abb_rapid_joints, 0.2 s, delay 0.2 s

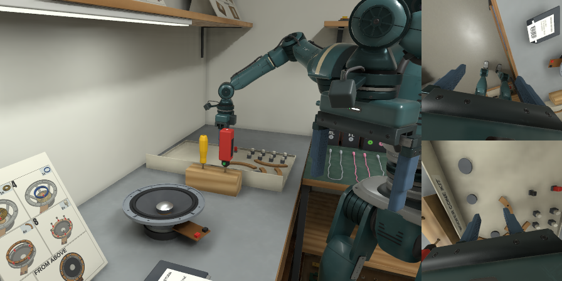R joints 61 123 -102 91 108 -53 14, 99 -675 118, 2 -2 -100, -80 -60 0, 50. L joints 101 32 -84 96 -79 101 -115, 457 120 336, 0 0 -100, 0 -100 0, 110. Torso joints 470. Base. Camera 852 353 524, -53 -79 -30, -83 55 2
T_ROB_R: MoveAbsJ [60.7,122.9,-101.5,91.3,107.6,-52.9,14.1], vmax, fine, tool0;
T_ROB_R: g_MoveTo 50.1;
T_ROB_L: MoveAbsJ [101.4,32.4,-83.5,96.1,-78.9,101.3,-114.7], vmax, fine, tool0;
T_ROB_L: g_MoveTo 110.0;
Set_torso [469.6];
Set_base [0.0,0.0,0.0];

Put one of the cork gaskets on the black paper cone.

T_ROB_R: MoveAbsJ [64.2,127.5,-115.0,92.3,108.9,-45.1,6.4], vmax, fine, tool0;
T_ROB_L: MoveAbsJ [101.4,32.3,-83.5,96.0,-78.9,101.3,-114.7], vmax, fine, tool0;
